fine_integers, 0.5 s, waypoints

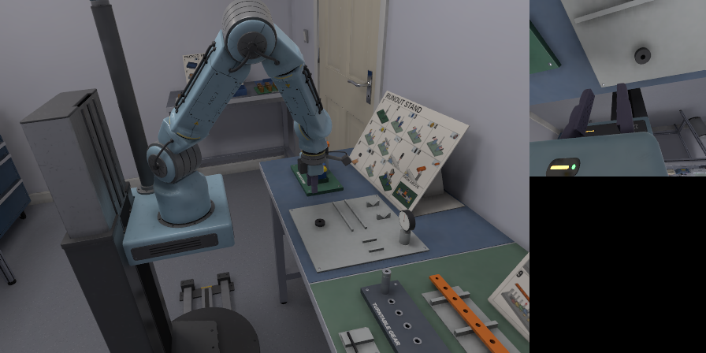R 436 -47 101, 0 0 -100, -2 -100 0, 35. Base. Camera 165 -891 611, 13 88 -46, 98 -19 -8
43572,-4738,10062,-31370,254,26,3499,0,0,0

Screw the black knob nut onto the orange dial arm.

43310,-11164,4642,-31392,258,25,3499,1,-4,-2
